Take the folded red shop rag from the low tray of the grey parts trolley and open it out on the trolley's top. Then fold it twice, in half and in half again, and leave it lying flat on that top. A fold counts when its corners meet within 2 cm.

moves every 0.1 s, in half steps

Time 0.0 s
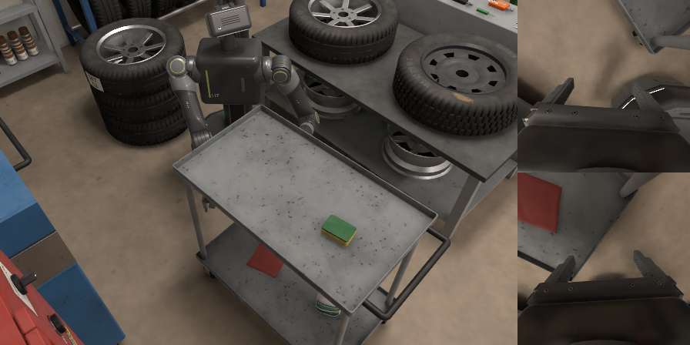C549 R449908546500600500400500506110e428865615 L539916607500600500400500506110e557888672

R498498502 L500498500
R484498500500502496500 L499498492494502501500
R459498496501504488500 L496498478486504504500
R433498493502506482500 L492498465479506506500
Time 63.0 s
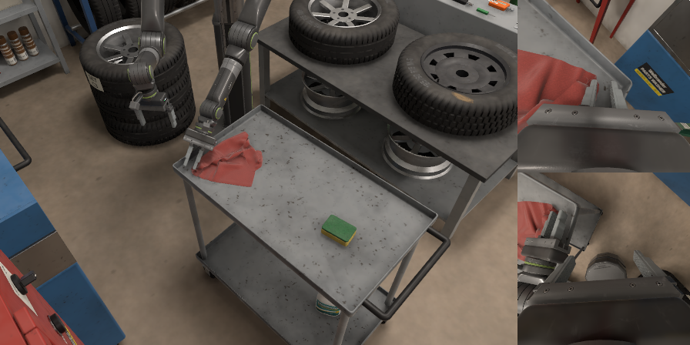C549 R407773544508600496403509521110e397737617 L433801517462563432408467520024e484725607

L509498509504498500500
L512490515508498499500
L512482519508500499500
L517464522508500499500
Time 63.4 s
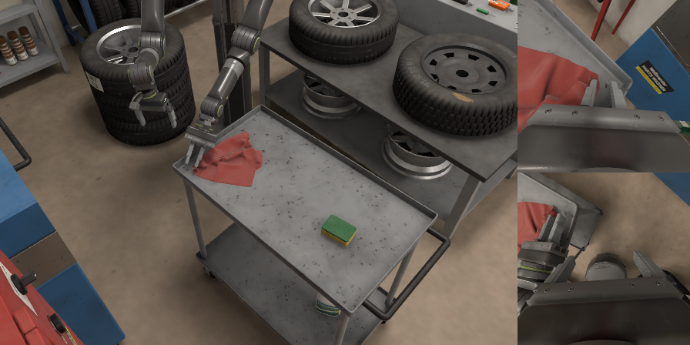C549 R407773543508600496403509521110e397737617 L435798518464566435407467518025e486734615

L521448524508500499500
L518456520506500501500
L509480511
hold
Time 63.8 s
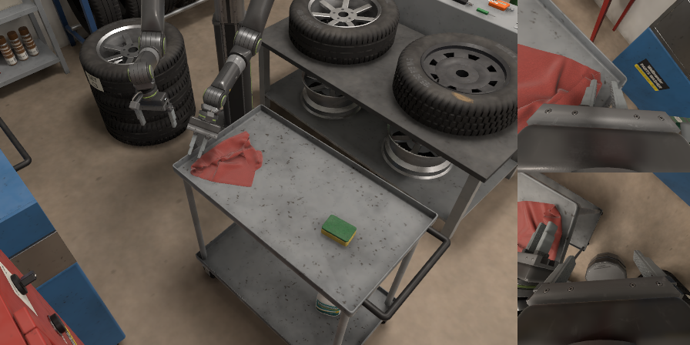C549 R407773544508600496403509521110e397737617 L438792522463569437407466517025e487740623

hold
L502496500500500500500
hold
L502498504
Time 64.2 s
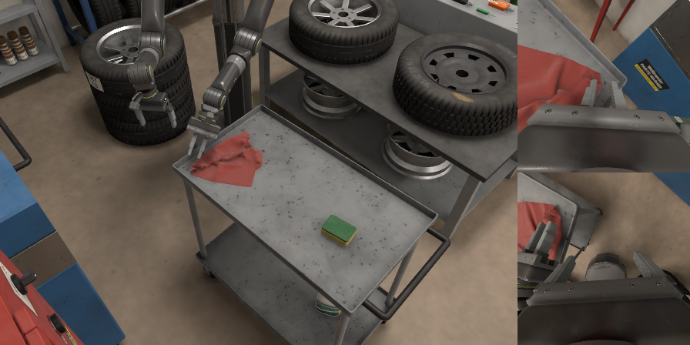C549 R407773543508600496403509521110e397737617 L438792521464569437407466517025e487740622

hold
hold
L502498504
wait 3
L517486506500500500540
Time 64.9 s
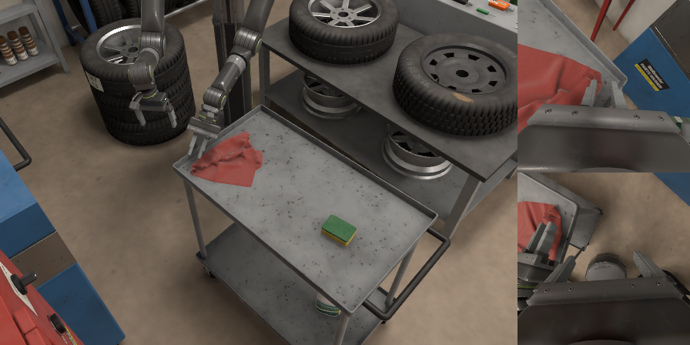C549 R407773543508600496403509521110e397737617 L438792522464569437407466517025e487740623

L521482508500500500540
L513490507500500500540
L502496504500500500540
L500498502500500500536
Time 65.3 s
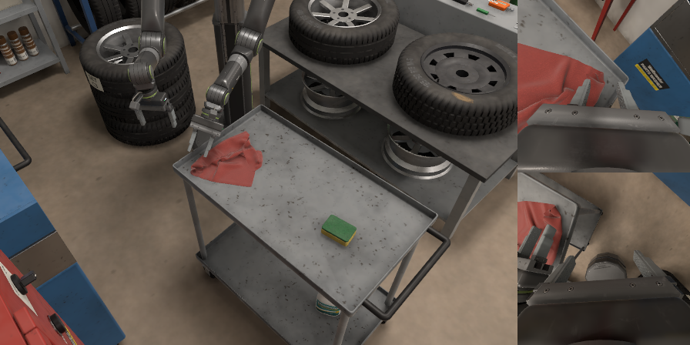C549 R407773544508600496403509521110e397737617 L441790522464569438407466516056e488742625

hold
hold
L502496502
hold
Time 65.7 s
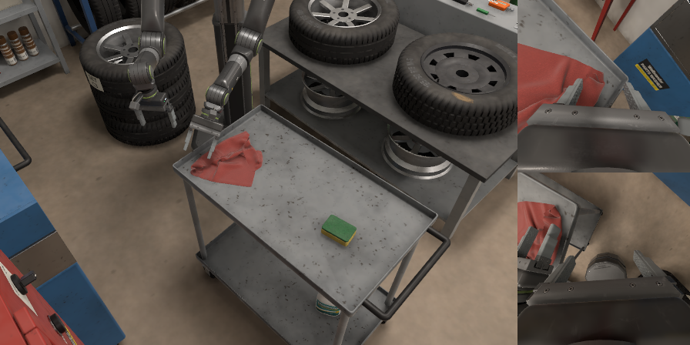C549 R407773543508600496403509521110e397737617 L441790522464569438407466516078e488742625

hold
hold
L526492499506500495523
L552486494511500489500
L572482492514498484500
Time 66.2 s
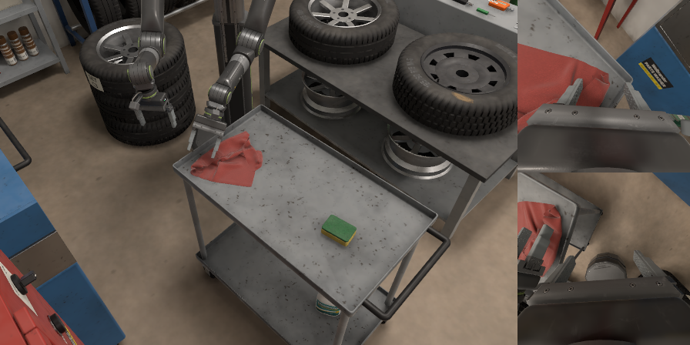C549 R407773543508600496403509521110e397737617 L446788521467573440406469515078e490742623

L583480491516498482500
L588472494520498482500
L589462500524498481500
L583456509526498483500
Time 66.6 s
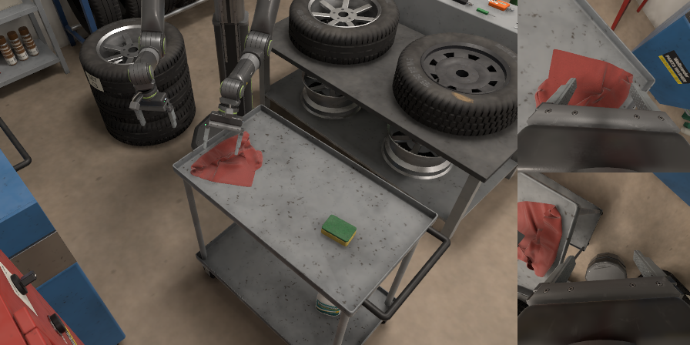C549 R407773543508600496403509521110e397737617 L465783520479585452402481510101e498740617

L578450513526498483500
L567444525526498483500
L554438534528500485500
L541436542529502487500
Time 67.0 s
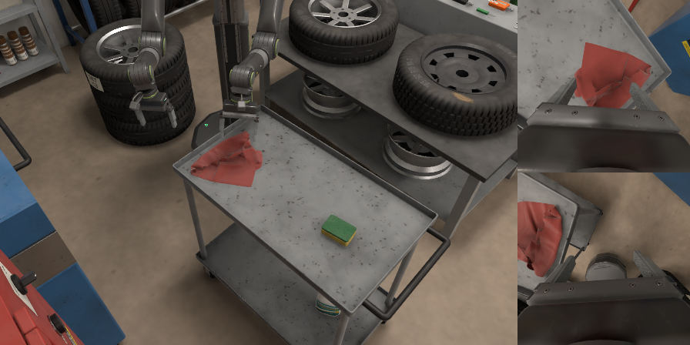C549 R407773543508600496403509521110e397737617 L480771524490595470401492506101e504736610

L531436545529502489500
L523442542525502491500
L516454534519502494500
L508474521
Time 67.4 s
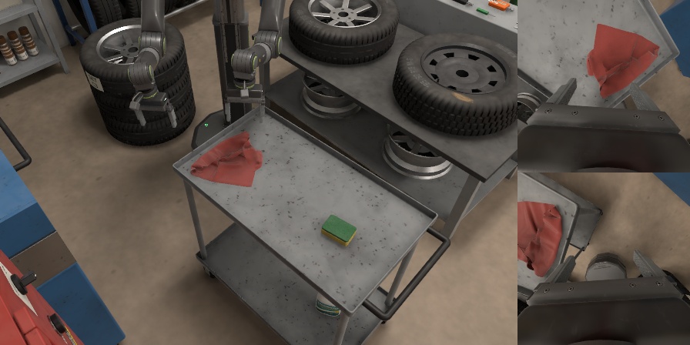C549 R407773543508600496403509521110e397737617 L485759532496599486400497506101e506732605

L503490508504500498500
hold
hold
hold
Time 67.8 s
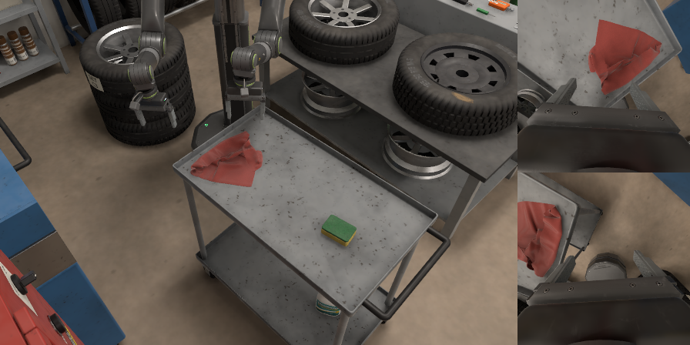C549 R407773543508600496403509521110e397737617 L486757533498599490400498506101e506731604

hold
hold
L498500502
hold
L500498502
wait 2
